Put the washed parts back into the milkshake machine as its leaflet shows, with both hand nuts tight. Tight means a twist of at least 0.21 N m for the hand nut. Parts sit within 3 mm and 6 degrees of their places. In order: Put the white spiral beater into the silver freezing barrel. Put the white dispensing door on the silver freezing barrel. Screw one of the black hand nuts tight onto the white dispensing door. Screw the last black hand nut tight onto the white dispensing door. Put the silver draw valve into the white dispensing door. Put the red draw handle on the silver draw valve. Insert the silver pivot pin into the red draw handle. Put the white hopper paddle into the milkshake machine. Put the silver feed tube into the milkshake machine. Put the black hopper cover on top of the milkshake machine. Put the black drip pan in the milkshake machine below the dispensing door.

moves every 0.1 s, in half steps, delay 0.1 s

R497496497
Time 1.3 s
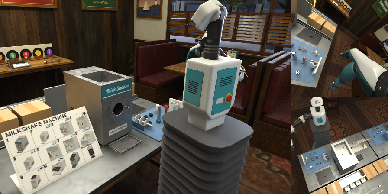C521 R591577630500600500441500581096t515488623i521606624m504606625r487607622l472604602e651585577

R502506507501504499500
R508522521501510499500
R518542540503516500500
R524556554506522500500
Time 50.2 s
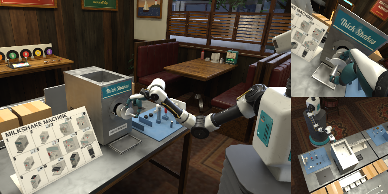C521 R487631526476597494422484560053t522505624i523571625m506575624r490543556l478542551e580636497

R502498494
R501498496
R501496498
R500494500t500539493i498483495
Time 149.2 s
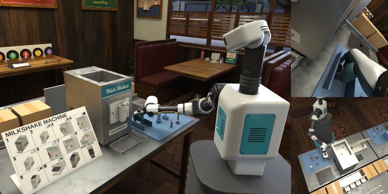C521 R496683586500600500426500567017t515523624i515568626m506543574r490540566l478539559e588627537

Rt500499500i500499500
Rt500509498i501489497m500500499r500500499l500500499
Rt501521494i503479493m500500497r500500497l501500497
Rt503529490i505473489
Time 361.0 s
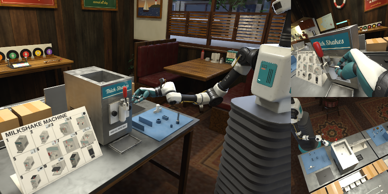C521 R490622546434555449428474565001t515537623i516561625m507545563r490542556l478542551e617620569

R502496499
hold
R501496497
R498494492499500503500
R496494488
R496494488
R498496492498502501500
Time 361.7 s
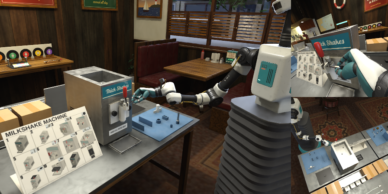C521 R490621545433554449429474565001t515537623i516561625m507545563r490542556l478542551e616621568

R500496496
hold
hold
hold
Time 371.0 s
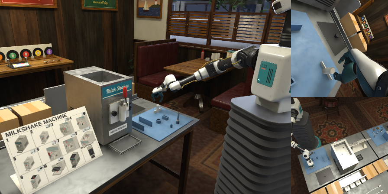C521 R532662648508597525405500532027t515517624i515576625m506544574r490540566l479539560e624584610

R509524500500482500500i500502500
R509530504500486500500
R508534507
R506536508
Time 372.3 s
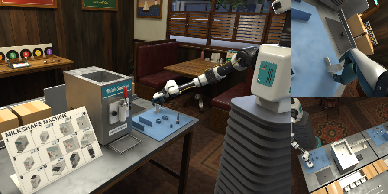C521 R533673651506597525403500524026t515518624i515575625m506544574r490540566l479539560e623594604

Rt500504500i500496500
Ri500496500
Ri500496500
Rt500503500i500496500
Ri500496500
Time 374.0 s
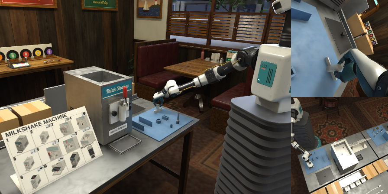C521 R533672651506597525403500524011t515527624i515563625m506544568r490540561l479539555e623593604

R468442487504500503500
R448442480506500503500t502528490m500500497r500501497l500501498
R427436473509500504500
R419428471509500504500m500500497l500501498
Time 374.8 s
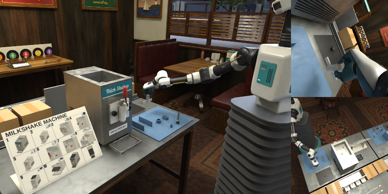C521 R508646642502594534403493524011t515527624i515564625m506545563r490542556l478541551e608593598

R441404461507504501500r499502499
R445402457507504501500
R451400456
R455398454502502499500
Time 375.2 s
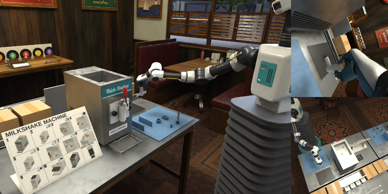C521 R497628635502592538404492526012t515528624i515564625m506545562r490543556l478541551e597592591

R460396455
R467400454499500498500
R474400451498498496500
R477396444
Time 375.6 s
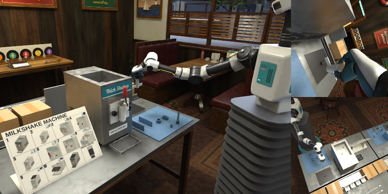C521 R490609626504593538404493526012t515528624i515564625m506545562r490543556l478541551e586587582

R481392440495496496500
R487390437494496497500
R492392438492494498500
R496394441493494499500
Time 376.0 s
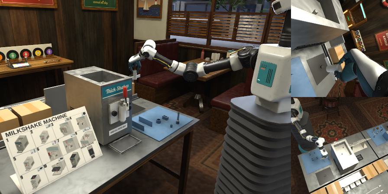C521 R486588614505594534403496524011t515528624i515564625m506545562r490543556l478541551e576579574

R501400443490492498500
R506404443490492498500
R509414450493492499500
R508428460494494501500
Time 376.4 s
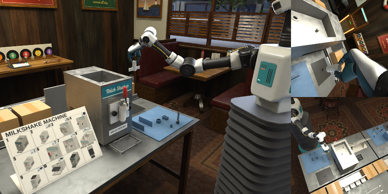C521 R486571603504596529402498519011t515528624i515564625m506545562r490543556l478541551e570570567

R506456477496496500500
R504480491
hold
R504496500
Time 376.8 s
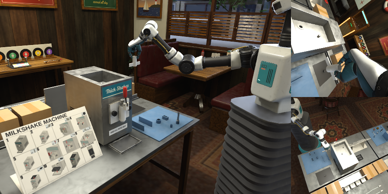C521 R487566601503596527401499517011t515528624i515564625m506545562r490543556l478541551e569567565

hold
B502500500
B508499499
B516497498
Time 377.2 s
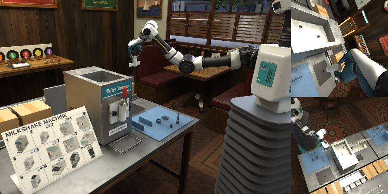C521 R486565601503596527401498517011t515528624i515564625m506545562r490543556l478541551e567567565

B524496497
B530495497
B537494496
B541494495
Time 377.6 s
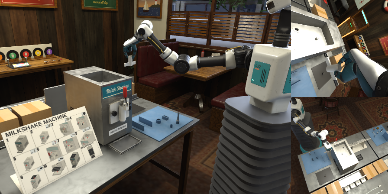C521 R475565600503596527402499518011t515528624i515564625m506545562r490543556l478541551e556567564

B545493494
B545493495
B546493495
B543493495
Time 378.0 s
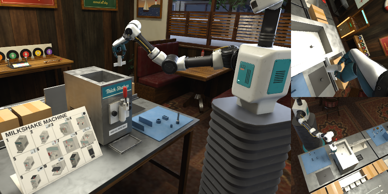C521 R457566599504596527402499520011t515528624i515564625m506545562r490543556l478541551e539567561

B540494495
B535495496
B530495496
B523496497
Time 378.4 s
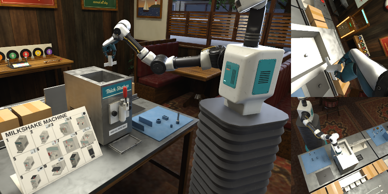C521 R444566599505596527402499521011t515528624i515564625m506545562r490543556l478541551e525567561

B514498499
hold
hold
hold
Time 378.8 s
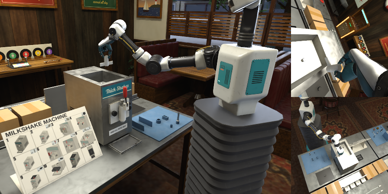C521 R441565598505596527402499521011t515528624i515564625m506545562r490543556l478541551e522567560

hold
hold
hold
hold
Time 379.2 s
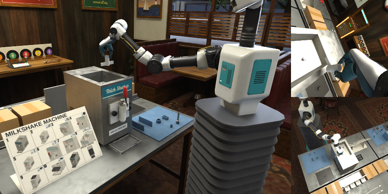C521 R441566598505596527402499521011t515528624i515564625m506545562r490543556l478541551e521567560

hold
hold
hold
hold
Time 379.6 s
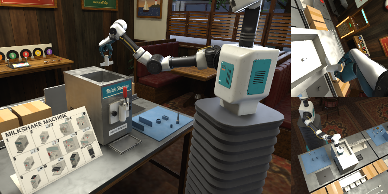C521 R441565598504596527402499521011t515528624i515564625m506545562r490543556l478541551e521567560

R495504475
R487510450499500498500
R478518418
R475518406497500499500t504526491
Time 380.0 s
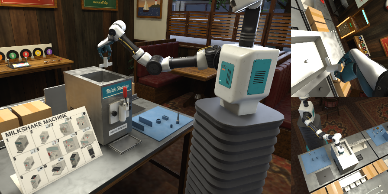C521 R438568591505596526402500521011t515528624i515564625m506545562r490543556l478541551e520568555

R481530412
R489540434
R498556464
R502560487
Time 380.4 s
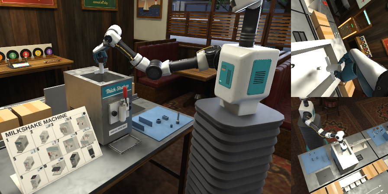C521 R435576577505597526402500521012t516527624i515564625m506545562r490543556l478541551e520575547

R503554498
R503540498
R504520495
hold
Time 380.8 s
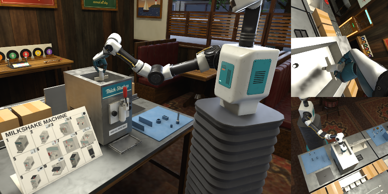C521 R435585577505597525402500521012t516527624i515564625m506545562r490543556l478541551e522581549

hold
hold
hold
R503496501
hold
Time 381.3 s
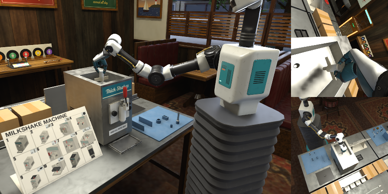C521 R435585577505597525402500521012t516527624i515564625m506545562r490543556l478541551e522581549

R502498499
R502500499502498499500
R502504499503496498500
R499504498503496498500
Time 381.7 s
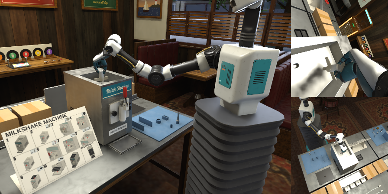C521 R435586577506596526402500520012t516527624i515564625m506545562r490543556l478541551e522581549

R499506498503496501500
R502504499t502527491
R504506500
R504504500500500500500
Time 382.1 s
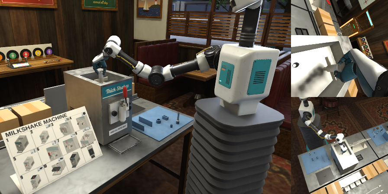C521 R434588577505596528402500518012t516527624i515564625m506545562r490543556l478541551e523582549

R503506498
R503506498
R503504498
R502504496
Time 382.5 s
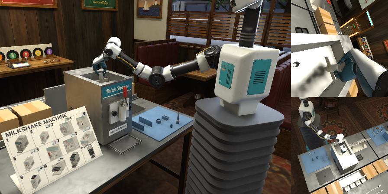C521 R435590577505596527402500518012t516527624i515564625m506545562r490543556l478541551e523583549

R503502498
R503504498
R503502498
R503504498
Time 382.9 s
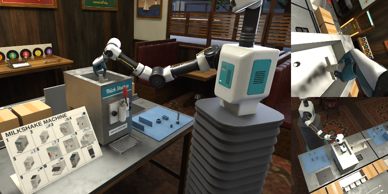C521 R435591577505596527402500518012t516527624i515564625m506545562r490543556l478541551e524584549

R503504498
R503504498
R502504499
R502504499
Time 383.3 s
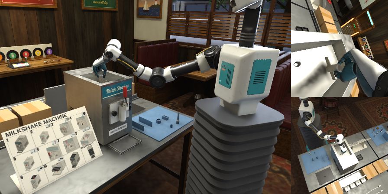C521 R435593577505596527402500518012t516527624i515564625m506545562r490543556l478541551e524585549

R502506499
R502506499
R503506498
R503504498
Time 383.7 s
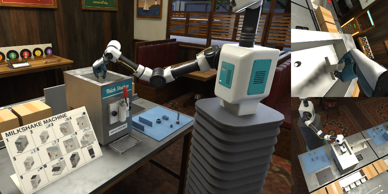C521 R434595577506596527402500518012t516527624i516563625m506545562r490543556l478541551e525586549

hold
R502498499
Rt501527490
hold
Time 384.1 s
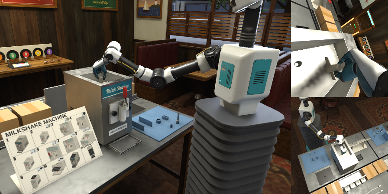C521 R434596577505596527402500518012t515527624i516563625m506545562r490543556l478541551e525586550

hold
hold
Rt501514496i502486495
Rt501500500i500499500
Rt500498500i500502500
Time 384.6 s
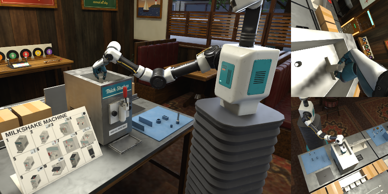C521 R434596577505596527402500518012t515527624i515564625m506545562r490543556l478541551e525586549

Rt500497500i500504500
Rt500491500i500511500m500500502r500499502l500499501
Rt500490500i500511500m500499507r501496503l501497503
Rt500494500m500499508r500499505l501498505
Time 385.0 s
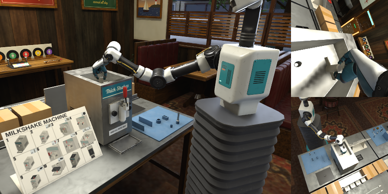C521 R434596577505596527402500518023t515520624i515572625m506545564r490542557l478541552e525586550

Rt500499500i500502500m500499507r500499504
Rm500500505r500501505l500500502
Rt500501500l500500504
R504484495m500500502r500500503
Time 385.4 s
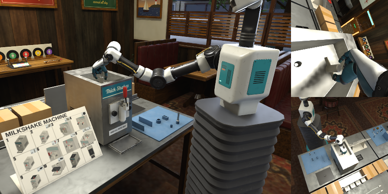C521 R434596577505596528402500518028t515517624i515576625m506544573r490541563l478539556e525586550

R503466489r500500502l501500502
R503444485l500500501
R503434485r500499501
R503432489
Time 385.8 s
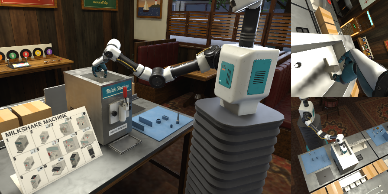C521 R434589575505596527402500518028t515517624i515576625m506543574r490541565l479539559e522582547

R501438495
R501454497l501500500
R503474498
R503490498
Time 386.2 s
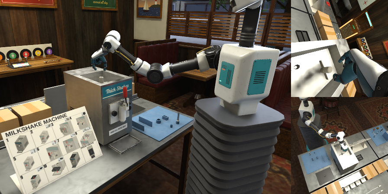C521 R434579574505596527402500518028t515517624i515576625m506543574r490540566l479539560e520576545

hold
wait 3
R506496499
hold
hold
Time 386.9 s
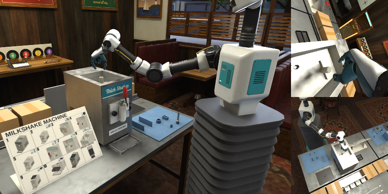C521 R434579574505596528402500518028t515517624i515576625m506543574r490540566l479539560e520576546

hold
hold
Rt500497501i500505501m500500505
Rt500488502i503513502m499502521
Rt500479501i505523500m498523542
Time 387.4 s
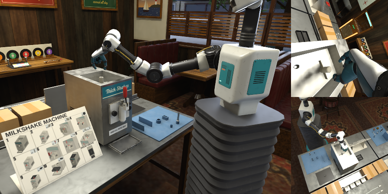C521 R434579574505596527402500518035t515512625i516582627m506543582r490540566l479539560e520576546

Rt500476498i506522498m499555543
Rt500483497i506515497m501553527
Ri504507498m502536508
Rm501517500
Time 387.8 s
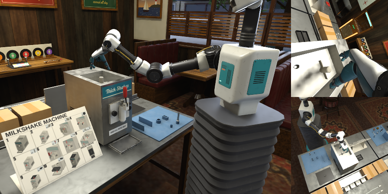C521 R434579574505596527402500518096t515489623i523603625m506598626r490540566l479539560e520576546

hold
B499500499
B493504493
B483510481
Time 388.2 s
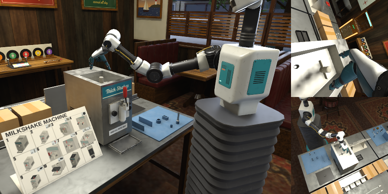C521 R435579576506596527402500519096t515488623i524604625m506607625r490540566l479539560e521576546

B470518467
B460524455
B451530445
B447532441
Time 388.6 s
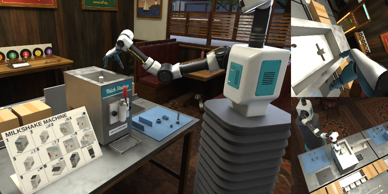C521 R465578592508596527405500530096t515488623i524604625m506607625r490540566l479539560e546577553

B446533439
B449532442
B455528449
B464522459
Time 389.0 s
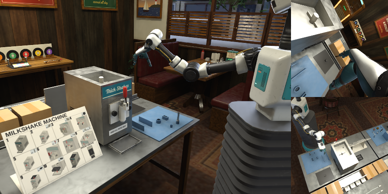C521 R509578607513596525411500546096t515488623i524604625m506607625r490540566l479539560e581576555

B475515472
B487508485
hold
hold
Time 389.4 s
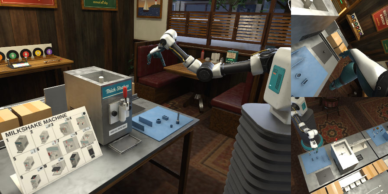C521 R523578611514596524414500550096t515488623i524604625m506607625r490540566l479539559e593576555

hold
hold
hold
hold
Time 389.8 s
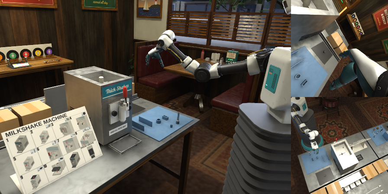C521 R522579612514596524414500550096t515488623i524604625m506607625r490540566l479539559e593576555

hold
hold
hold
hold
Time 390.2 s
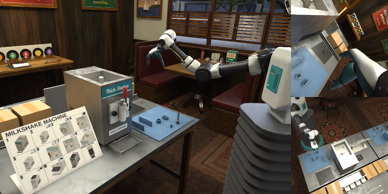C521 R522579611514596524414500550096t515488623i524604625m506607625r490540566l479539560e593576555

hold
hold
hold
hold
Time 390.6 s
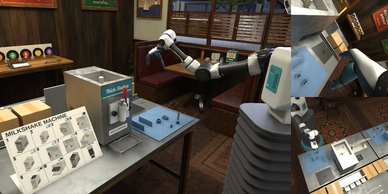C521 R522579611514596524414500550096t515488623i524604625m506607625r490540566l479539559e593576555

hold
hold
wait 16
R514520496500504500500t500515502i500490501m500489500
R525546495499510502500t500517502i500488501m500488500
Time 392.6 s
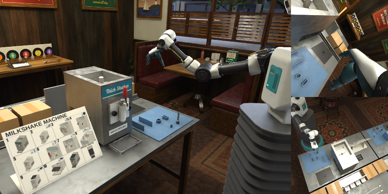C521 R522579611514596524414500550096t515488623i524604625m506606625r490540566l479539560e593577556

R539574491499514502500t500514501i500489500m500488500
R544584488499516502500t500509499i500492499m500488500
R551592486497518500500t500509500i500491500m500488500
R553592487498520499500t500512500i500489500m500488500
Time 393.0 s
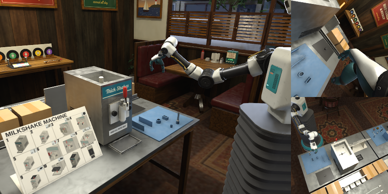C521 R529594610515596522419500558066t515507624i524588625m506589625r490540566l479539560e604592558

R553594487498518499500t500512500i500489500m500488500
R553594487499518502500t500509500i500489500m500489500
R556596487499518502500t500504499i500497499m500496499
R557598485499518502500t500501500i500496500m500497500
